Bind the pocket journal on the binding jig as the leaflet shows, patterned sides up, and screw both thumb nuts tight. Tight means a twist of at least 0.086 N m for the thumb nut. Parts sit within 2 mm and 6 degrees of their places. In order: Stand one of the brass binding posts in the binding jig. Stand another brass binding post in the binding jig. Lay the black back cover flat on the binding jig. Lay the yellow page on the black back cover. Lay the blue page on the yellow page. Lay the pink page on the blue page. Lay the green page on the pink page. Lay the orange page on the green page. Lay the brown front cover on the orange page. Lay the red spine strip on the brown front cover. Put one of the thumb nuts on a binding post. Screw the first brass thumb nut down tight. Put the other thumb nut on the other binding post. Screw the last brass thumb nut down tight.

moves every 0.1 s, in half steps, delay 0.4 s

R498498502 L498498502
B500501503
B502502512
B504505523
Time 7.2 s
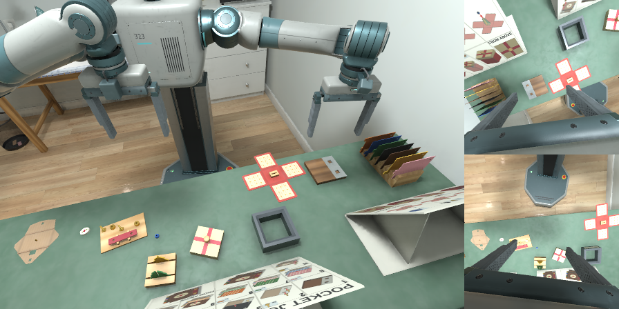C546 R438599364500600500600500501128e358559370 L572621383500600500400500499128e598583458

B505508535
B506510546
B507512556
L498496504 B508514565
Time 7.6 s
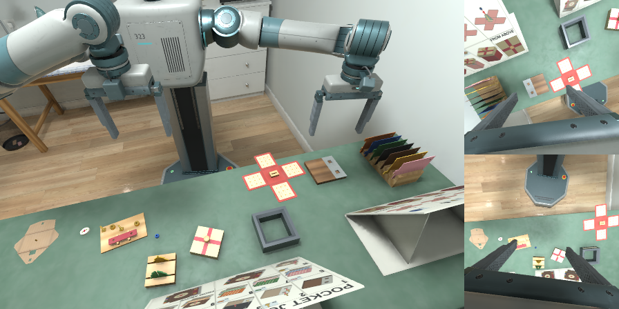C546 R443599363500600500600500505128e363559367 L576620387500600500400500495128e600583463

B509515571
B510516576
B510517579
B510518581
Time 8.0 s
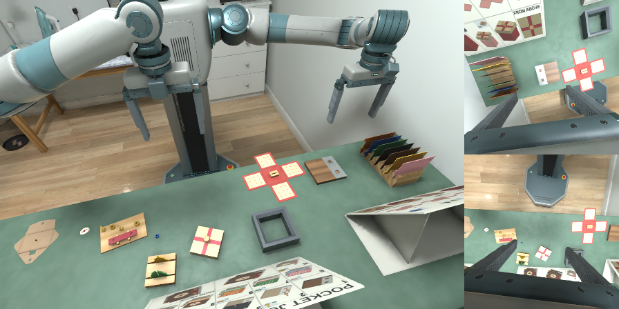C546 R469599364500600500598500520128e389559355 L597621408500600500402500480128e608583487

B510517581
B510517578
B510516573
R494498500 B509514566
